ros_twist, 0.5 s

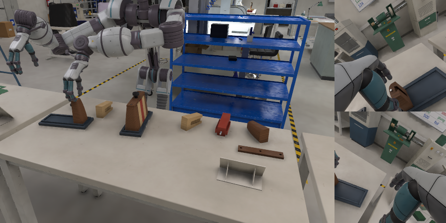R 744 -360 278, -8 7 -99, 100 5 -7, 94, tips 21 0 153, 30 115 155, 6 115 154. L 753 -68 167, 0 0 -100, -99 -17 0, 59, tips 21 -17 153, 29 -96 154, 5 -96 155. Base. Camera 1639 748 627, -84 -31 -44, -35 94 1

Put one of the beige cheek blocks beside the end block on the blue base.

right_twist: {linear: {x: -0.039, y: 0.218, z: 0.048}, angular: {x: 0.23, y: 0.34, z: -0.89}}
right_gripper: {position: 0.094}
right_thumb: {thumb_x: 0.000, thumb_y: 0.000, thumb_z: 0.000}
right_index: {index_x: 0.000, index_y: 0.000, index_z: 0.000}
right_middle: {middle_x: 0.000, middle_y: 0.000, middle_z: 0.000}
left_twist: {linear: {x: -0.080, y: 0.021, z: 0.063}, angular: {x: 0.00, y: 0.01, z: -0.83}}
left_gripper: {position: 0.095}
left_thumb: {thumb_x: 0.000, thumb_y: 0.027, thumb_z: 0.000}
left_index: {index_x: 0.000, index_y: -0.032, index_z: 0.000}
left_middle: {middle_x: 0.001, middle_y: -0.031, middle_z: 0.000}
cmd_vel: {linear: {x: 0.000, y: 0.000}, angular: {z: 0.000}}
